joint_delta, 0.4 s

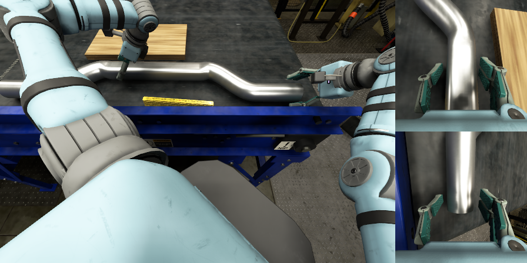R joints 73 -21 35 24 -87 63, 570 100 51, 16 58 -80, 60 58 54, 78. L joints -16 102 97 72 -98 -34, 237 616 41, -34 51 -79, 71 69 14, 78. Torso joints 269. Camera 69 49 435, 37 37 -85, 71 -71 0

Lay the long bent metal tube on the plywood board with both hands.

R506501466503526489494 L473508500504524515496
